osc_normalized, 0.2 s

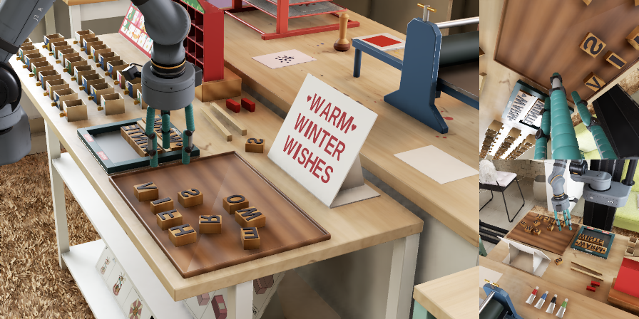R 416 -102 65, 6 21 -98, -24 -95 -22, 58. Base. Camera -115 -1456 766, 41 80 -44, 89 -45 1

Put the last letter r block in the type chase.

[-0.003, -0.378, 0.003, 0.001, 0.001, -0.089, 0.09, 0.000, 0.000, 0.000]
